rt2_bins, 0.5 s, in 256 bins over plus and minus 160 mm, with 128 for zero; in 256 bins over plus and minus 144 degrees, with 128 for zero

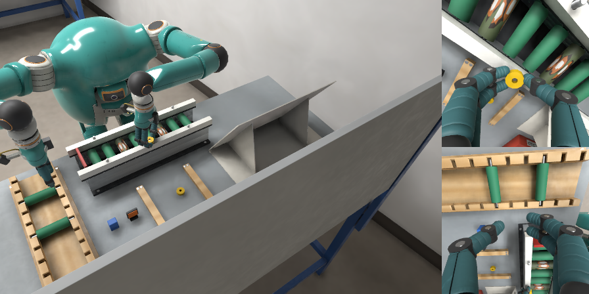R 482 -332 184, 1 0 -100, -100 0 -1, 32, tips 0 -25 145, 12 24 146, -12 24 146. L 451 -11 127, -1 1 -100, -56 83 1, 18, tips 0 19 145, 12 -16 146, -12 -17 146. Base. Camera 1207 -290 984, -52 40 -75, 56 82 5

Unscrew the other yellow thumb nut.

0 128 128 128 128 128 128 189 128 128 128 128 128 128 128 128 128 128 128 128 128 128 178 249 128 125 127 128 130 128 128 131 127 128 128 128
